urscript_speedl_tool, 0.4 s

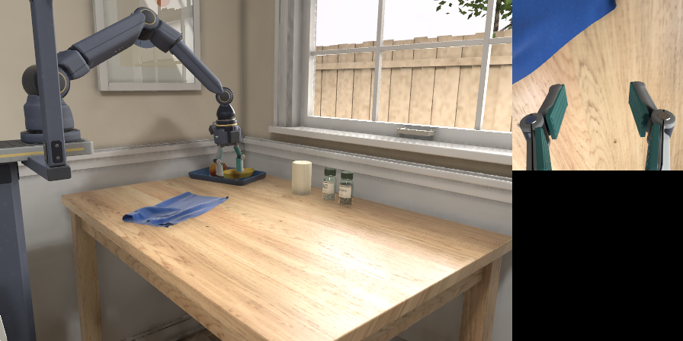R -80 265 1293, 6 100 4, 82 -7 57, 60. Camera 381, 0 20 98, 100 0 0

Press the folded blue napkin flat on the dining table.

speedl(in_tool([-0.174, -0.036, -0.098, 0.00, 0.03, 0.00]), a=5)
rq_move(38)
